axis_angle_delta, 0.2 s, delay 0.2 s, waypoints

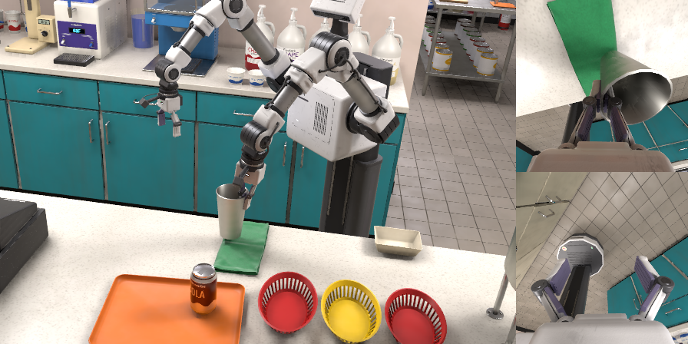R 549 -281 1050, 0 0 -100, 0 -100 0, 96. L 587 231 1031, 5 -9 -99, 50 -86 11, 2. Camera 1460 1384 1904, -55 -69 -47, -80 60 6

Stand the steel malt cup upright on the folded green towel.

right position: 0.0 0.0 0.0; rotation: -0.62 -0.78 0.00 0.1
left position: -2.5 2.8 -1.8; rotation: 0.69 0.72 0.02 0.6; gripper: 0.0
